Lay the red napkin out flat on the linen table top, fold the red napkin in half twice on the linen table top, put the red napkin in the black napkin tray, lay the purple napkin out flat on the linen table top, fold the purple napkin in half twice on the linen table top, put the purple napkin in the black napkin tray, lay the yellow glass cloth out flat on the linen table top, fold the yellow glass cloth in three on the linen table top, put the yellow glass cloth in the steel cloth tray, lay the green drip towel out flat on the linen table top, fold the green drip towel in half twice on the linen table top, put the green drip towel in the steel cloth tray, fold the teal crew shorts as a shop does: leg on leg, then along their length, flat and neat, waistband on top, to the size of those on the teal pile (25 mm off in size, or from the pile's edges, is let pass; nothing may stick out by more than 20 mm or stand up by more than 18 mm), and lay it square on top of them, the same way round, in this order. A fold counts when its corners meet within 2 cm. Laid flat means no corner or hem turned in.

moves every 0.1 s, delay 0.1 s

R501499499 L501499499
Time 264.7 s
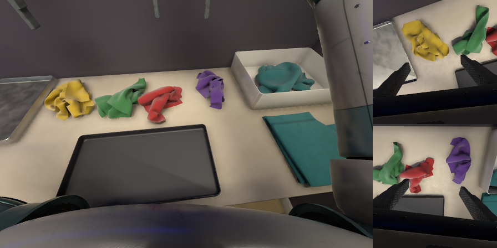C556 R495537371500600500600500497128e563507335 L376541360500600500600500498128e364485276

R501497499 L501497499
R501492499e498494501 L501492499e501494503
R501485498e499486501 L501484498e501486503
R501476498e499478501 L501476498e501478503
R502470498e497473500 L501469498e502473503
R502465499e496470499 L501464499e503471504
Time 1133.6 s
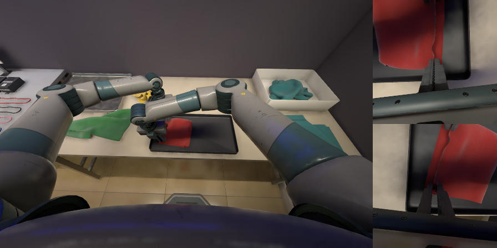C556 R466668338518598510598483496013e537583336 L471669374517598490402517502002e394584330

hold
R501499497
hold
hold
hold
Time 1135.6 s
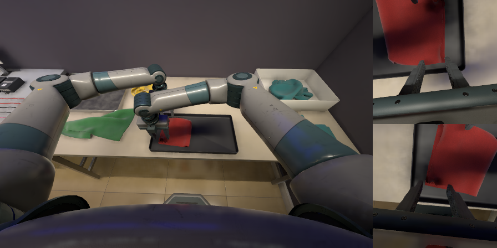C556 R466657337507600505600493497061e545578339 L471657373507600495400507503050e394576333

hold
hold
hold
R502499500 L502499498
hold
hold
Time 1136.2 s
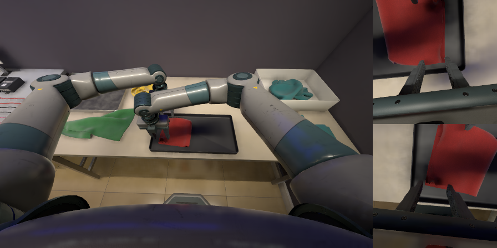C556 R466657337507600505600493497061e545578339 L471657373507600495400507503050e395576333

hold
hold
R501501502501500498483 L507502501500500502480
R501503507502500495460 L512506504500500504460
R501508514504500492460 L514514506500500506460
R499512518504500491460 L512520506501500506488
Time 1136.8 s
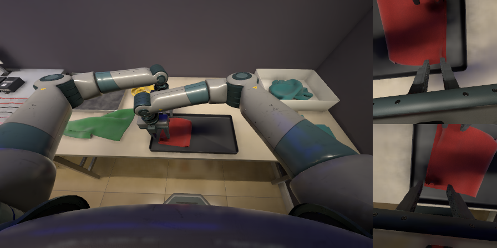C556 R467658338509599506600491497061e544578339 L473658373506600495400506503012e397577334

R497515518 L505523504
R496516514 L498521502
R497514508502500499460 L490514501
R498510504501500500480 L487508500
R499509501 L485505500e492499497
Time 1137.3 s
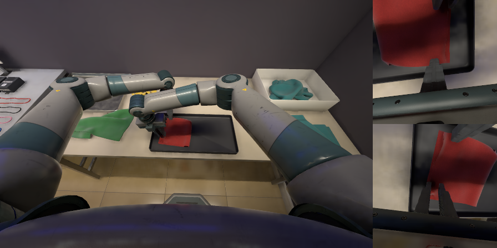C556 R465664345518598509598483496004e536579337 L474666375500600495400501503000e403581335

R500509501e499510497 L486505499500500501500
R500510500 L489505499
R501508499 L493505499
R501505499
hold
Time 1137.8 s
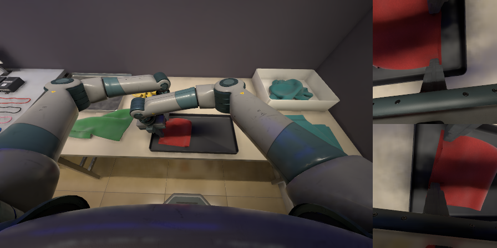C556 R465668345518598510598483496000e536582336 L469669375500600495400500503000e400581334

hold
L500500499
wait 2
R501500498
R501500497
R501501495
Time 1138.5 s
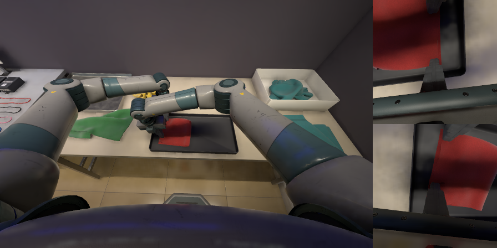C556 R465668345517598510598483496000e536582336 L469669376500600495400500503000e399581334

R501501494
R501501493
R501501492
R501501492
R501501492
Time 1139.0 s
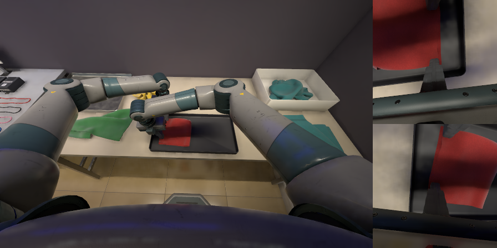C556 R465668343517598510598483496000e536583336 L468669375500600495400500503000e399581334

R501501492
R501501492
R500501492
hold
R500501495
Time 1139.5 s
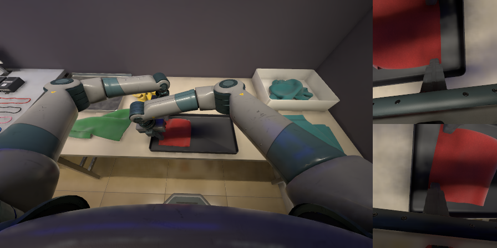C556 R465668341517598510598483496000e536583336 L468669375500600495400500503000e400581334

hold
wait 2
R501498498
R501494498
R502489498500500502500
R503485498499500505500
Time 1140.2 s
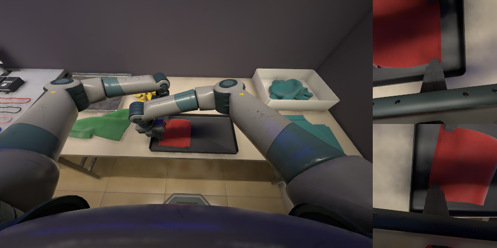C556 R465668340517598510598483496000e536583336 L469669375500600495400500503000e400581334

R511485496498500509500
R519487493496500513500
R522491492496500513500
R521494493497499510500
R513496495
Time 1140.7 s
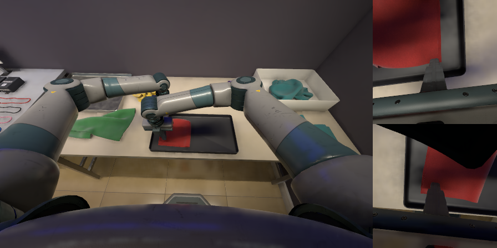C556 R470663339504600507600497497000e549582339 L468669375500600495400500503000e399581334

hold
hold
hold
hold
hold
R500499498500500500514 L501496499
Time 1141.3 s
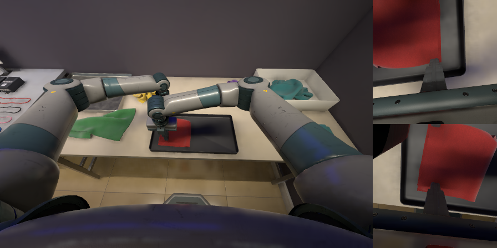C556 R472662338500600506600500497000e556582339 L468669375500600495400500503000e399581334

R499498498500500499524 L501491499500500500514
R496497497500500498500 L501485499500500498509
R493495497501501497517 L501480498500500496529
R491494496501501496500 L499479492500500492500
R490493496502500497513 L497479486500500487540
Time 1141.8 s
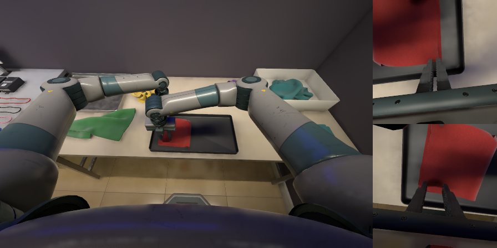C556 R471662337502600506600498497041e553581339 L468666375501600495400502503012e398579334

R490492496502500497500 L494482479500499485522
R490492496502500498506 L492484474499499485518
R492493496502500498500 L492488475499500488500
R495494497 L494491480499500491500
L497495487
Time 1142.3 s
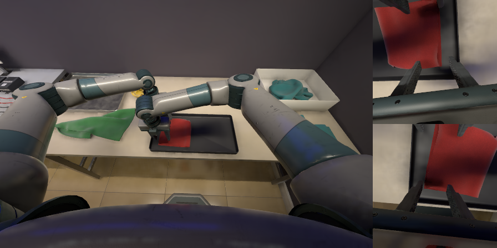C556 R467659336506599508600494497060e546579339 L466659368520598495402520502070e383579325

hold
hold
hold
R500499499 L500499499
hold
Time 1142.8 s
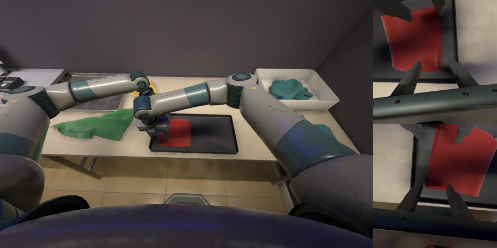C556 R466658336507599509600493497060e545579339 L465658365524597494403524502070e379579323

hold
hold
R500499499 L500499499
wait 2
R500500503500500501496 L503500505500500504493
R501501508499501503487 L505501512500500508480
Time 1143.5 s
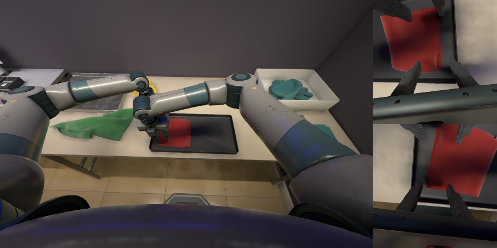C556 R466658336507599509600493497060e545579339 L465658365524597494403524502070e379579322

R501504513499502506500 L509504518501501514500
R501507515498502508495 L510508521501501518492
R501512512498502508500 L510512517501501519500
R500515508499502507500 L508516511501500517500e544498522
R500518504 L505518505
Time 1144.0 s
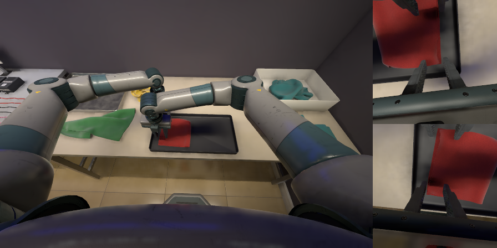C556 R465661341499600506600501494042e549581339 L468661372504600494400504503042e392578331

R499519501 L503519502501500506500
R499516499500500501500 L502517500
R500513499 L502513499
hold
hold
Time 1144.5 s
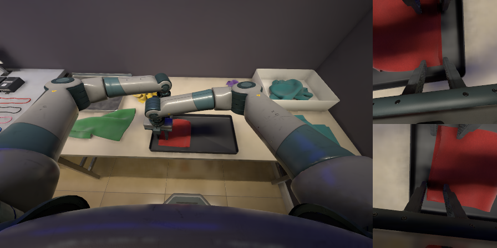C556 R465668342496600506600504494042e551586337 L469669373496600494400496503042e400580334

hold
hold
R501500499500500500496 L501499499501500500495
R502500499500500500491 L502499499501500500490
R503500499 L503499498
R504500499500500500493 L504499498500500500495
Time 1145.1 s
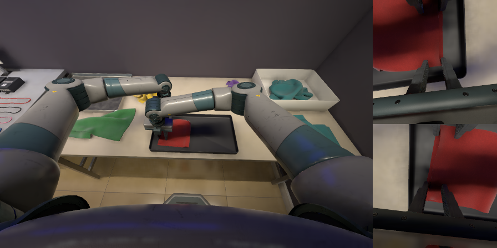C556 R465669342496600506600504494033e551586337 L469669373496600495400496503032e400581334

R505500499 L504499498
R505499499500500500495 L504499499500500500494
R505500499 L504499499
R505500499500500500495 L505499499500500500495
R505500499 L505499499
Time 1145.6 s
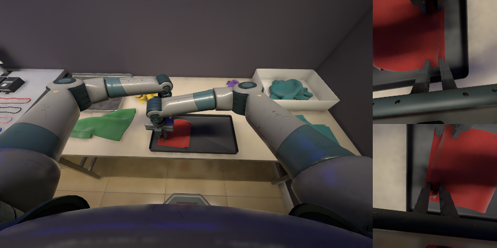C556 R466669342497600505600504494022e552586337 L470669373496600495400496503021e401581335

R504500498500500501495 L504499499500500500495
R504500499 L504499499
R504500499501500500495 L504499499500500500497
R504500499 L505499499
R504500498500500500495 L505499499
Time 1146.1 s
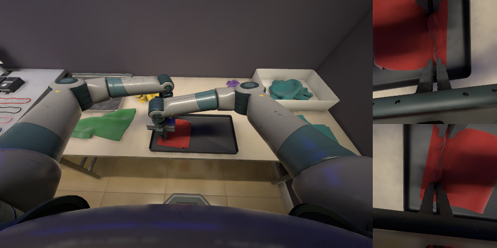C556 R468669342496600505600504494007e554586337 L472669373496600495400497503009e402581335

R505500498 L505500499
R505500498 L505500499
R505500498 L505500499
hold
hold
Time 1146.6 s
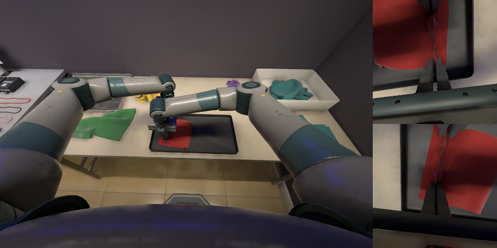C556 R470669342496600506600504494003e555586338 L473669373496600495400497503008e404581336

hold
hold
R503493499500499499500 L503493499500500499500
R505486498500498498500 L505486499500500498500
R507479498500497497500 L506479499500500497495
R507478498500497497500 L506478499
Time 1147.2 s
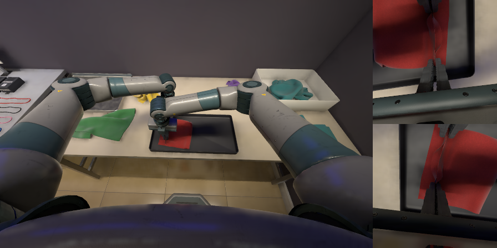C556 R470667342497600505600503494003e556585338 L474667373497600495400498503007e404581336

R505483498 L504483499
L503490499500500499500
hold
hold
hold
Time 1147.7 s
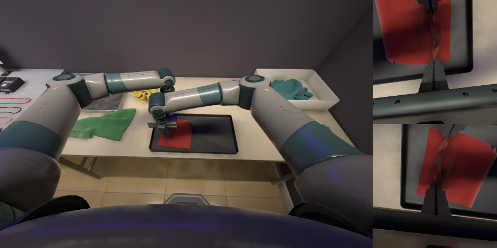C556 R472662341500600505600500497003e556581339 L476662373500600495400500503002e403578336

hold
R501499499
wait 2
R500500497500500497500 L500500497500500497500
R499502495500500493500 L499502496500499493500
R498505493500500488500 L497504495500499488500
R497507493500500484500 L495506495500499484500
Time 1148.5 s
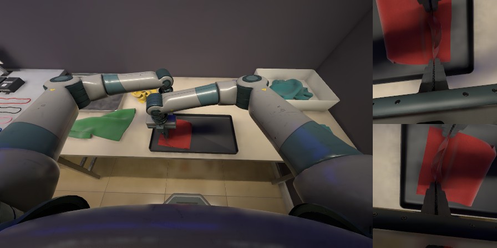C556 R472662341504600505600496497003e553581339 L475662372504600495400504503002e400579335

R496509495500501483500 L495508496500500483500
R496511496500501484500 L496511497499500484500
R497510498500500488500 L498510499500500488500
R499508499500500492500 L499509499500499492500
L500505499
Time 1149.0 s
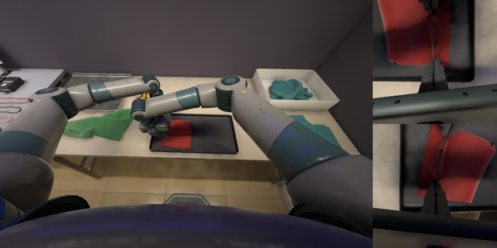C556 R471667339525597505597475496003e537581337 L474666371525597494403525502002e390585328

R501502499 L501503499500500498500
hold
hold
hold
hold
R503497499500500500515 L503500498500500501514
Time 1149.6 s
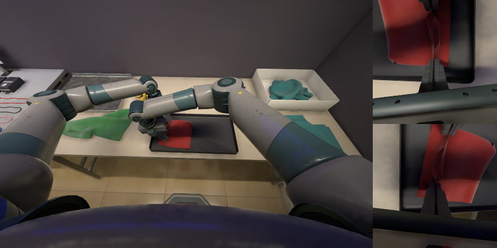C556 R470668340527596505596473496003e534581336 L474667371528596494404528502002e388586326

R504495499500500500521 L504498498500500501522
R503491500500500502500e507500502 L503493498500500503500
R499486500500500504500 L499487499501500505500
R496484500500500506500 L495483499501500506500e504485508
R494483499501500508492 L494483499501500508492
